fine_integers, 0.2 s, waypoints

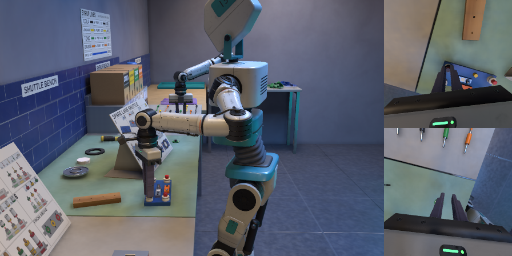R 429 -281 88, 0 0 -100, -92 -39 0, 24. L 226 533 44, 0 0 -100, 73 -68 0, 14. Base. Camera -317 1585 565, 33 -91 -24, -94 -34 -1
42913,-28084,8826,26208,-17311,-25,2357,22583,53289,4372,-28793,-12517,-82,1380,0,0,0

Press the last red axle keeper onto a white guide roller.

42953,-28015,8869,26197,-17303,-26,2357,22582,53293,4622,-28822,-12532,-60,0,3,-2,-3
